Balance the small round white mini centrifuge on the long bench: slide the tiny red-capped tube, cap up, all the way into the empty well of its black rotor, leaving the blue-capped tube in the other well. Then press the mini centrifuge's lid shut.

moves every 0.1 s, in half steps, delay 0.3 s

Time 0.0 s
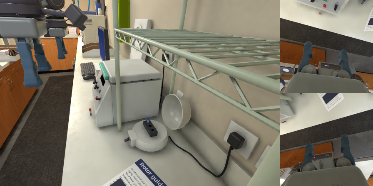C527 R453529311500600500534500406072e394497281 L426537388500600500534500406072e365498372

hold
B501500504
B503498513
B505497526
B508496539
B511494551
B513493560
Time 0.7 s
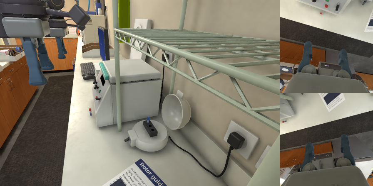C527 R455529315500600500538500408072e397497283 L424537391500600500538500407072e364498372

B514493567
B515493572
B516492574
B516492573
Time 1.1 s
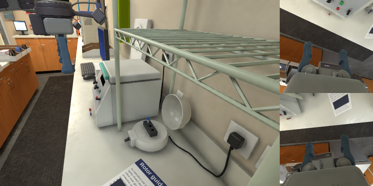C527 R459529334500600500554500416072e408497292 L416537403500600500554500416072e360498373

B515492571
B514493567
B512494559
B510495549
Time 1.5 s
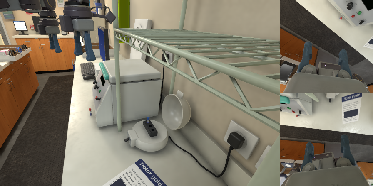C527 R460529358500600500571500430072e419497306 L402537415500600500571500430072e354498374

B508496539
B506497527
B503498513
hold
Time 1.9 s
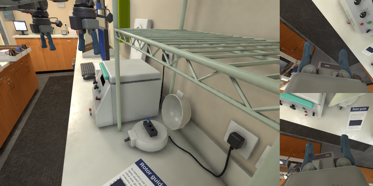C527 R457529374500600500581500442072e425497316 L391537422500600500581500442072e350498374

hold
hold
hold
R500502500 L500502500
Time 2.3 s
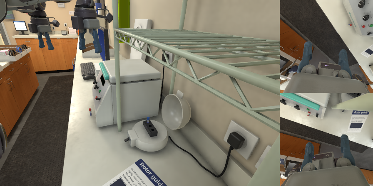C527 R457529376500600500583500444072e426497318 L390537423500600500583500444072e350498374

R500510500e500510500 L500510500e500510500
R500526500e500526500 L500526500e500526500
R500546500e500542500 L500546500e498542501
R500562500e501550497 L500562500e495550504
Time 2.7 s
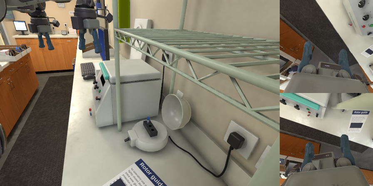C527 R457529376500600500583500444072e426497318 L390538423500600500583500444072e350498374

R500562500e501554497 L500562500e495554504
R500558500e501554497 L500558500e496554501
R500556500e499554498 L500556500e500554500
R500554500e500554500 L500554500e500554500
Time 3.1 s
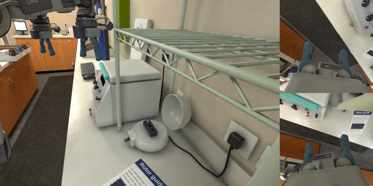C527 R457538377500600500583500444072e426504318 L390546423500600500583500444072e349506374

R500548500e498554501 L500550500e503554497
R500536500e499550503 L500536500e506550494
hold
hold
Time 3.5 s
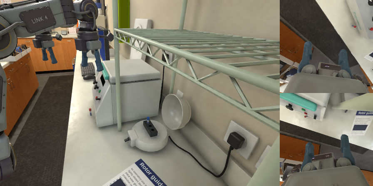C527 R457547377500600500583500444072e426513317 L390555423500600500583500444072e349515374

R500502500
hold
hold
hold
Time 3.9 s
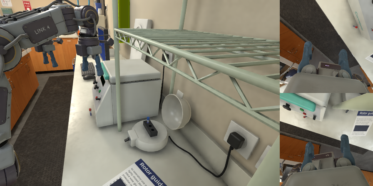C527 R457549376500600500583500444072e426517318 L390557423500600500583500444072e350519374

Re493504511
Re488506519
Re484510527
R499504503500500500468e485510529
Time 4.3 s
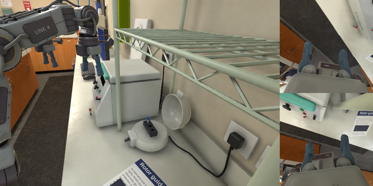C527 R457549376500600500583500444072e426517318 L390558423500600500583500444072e350519374

R490520514501506497500
R482540528506512494500
R470566545509522488500
R459586557512528485500
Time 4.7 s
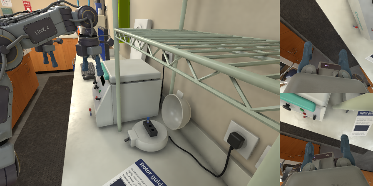C527 R456550377500600501582500443071e424519322 L390558423500600500583500444072e350519374

R452598566515534482500
R449602572517534481500
R448604574517536481500
R447604577517536483500
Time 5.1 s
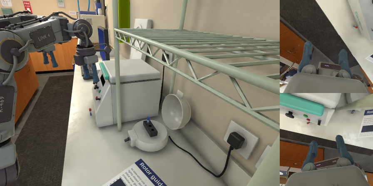C527 R451563386508600505573498432040e426520324 L390558423500600500583500444072e350519374

R446608575519536482500
R447608572519534482500
R455606565516528486500
R465598555513524489500
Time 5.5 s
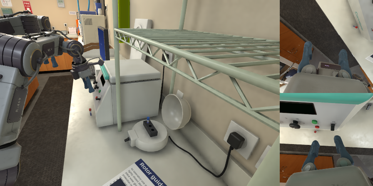C527 R443580398521597510558496418040e429525333 L390558423500600500583500444072e350519374

R480584539510516492500
R490570525507510495500
R497546514
R498526507
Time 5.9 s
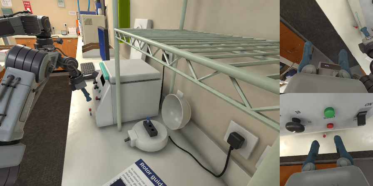C527 R437597407530595513545498410040e427533343 L390558423500600500583500444072e350519374

hold
R501504502
hold
hold
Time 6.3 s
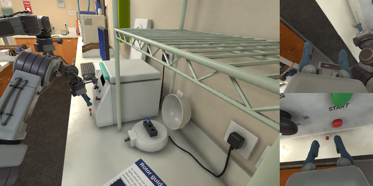C527 R436602409531594514543499410040e427536345 L390558423500600500583500444072e350519374

hold
R502520499500506500500
R502538499502512499500
R504552501502512499500
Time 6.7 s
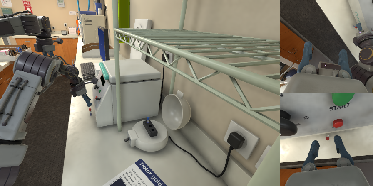C527 R437603409531594514543500410040e427536345 L390558423500600500583500444072e350519374

R505554502500510500500
R505550502500506500500
R505544502
R503530501
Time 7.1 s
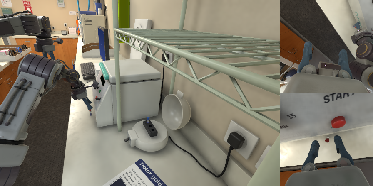C527 R437610409532594513537500407040e429540348 L390558423500600500583500444072e350519374

hold
hold
R502500499500500500467
hold
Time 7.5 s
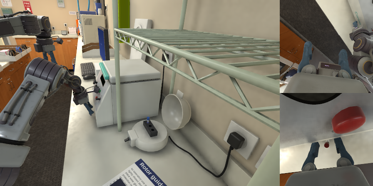C527 R438615409532594512536500407040e430542349 L390558423500600500583500444072e350519374

hold
R500500500
hold
hold
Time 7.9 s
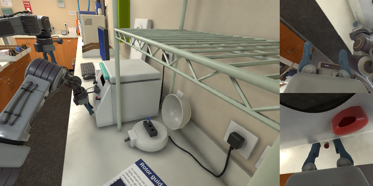C527 R438616409532594512536500407026e430542349 L390558423500600500583500444072e350519374

hold
hold
hold
hold
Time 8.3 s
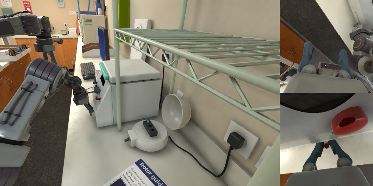C527 R438616409532594512536500407010e430542349 L390558423500600500583500444072e350519374

R500498500
R497486499
R493468498
R488452496
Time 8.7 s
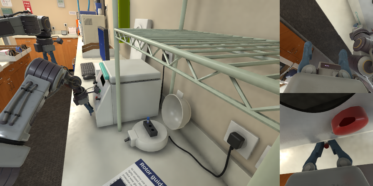C527 R438615409532594512536500407010e430542349 L390558423500600500583500444072e350519374

R485442495
R485448495
R490458495
R492472496
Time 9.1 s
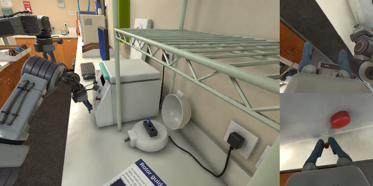C527 R436609409532594513536500407010e428539347 L390558423500600500583500444072e350519374

R495482498
R497492499
hold
hold
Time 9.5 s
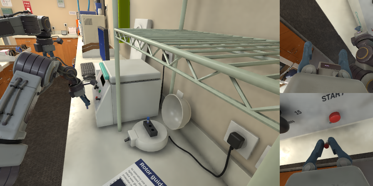C527 R435603408532594512536500407010e426537346 L390558423500600500583500444072e350519374

R510494481
R520488456500502500500e545476471
R532480425
R543474401
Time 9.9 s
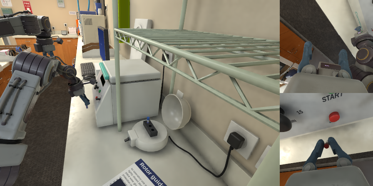C527 R435603407532594512536500407010e426536345 L390558423500600500583500444072e350519374

R550470384498502501500
R553470377
R556470373498502501500
R558470373498502501500
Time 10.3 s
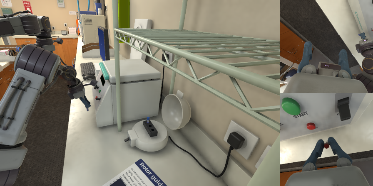C527 R441599393532594513535501406010e438529335 L390558423500600500583500444072e350518374

R565470379498504501500
R576472387
R593474405
R608478423
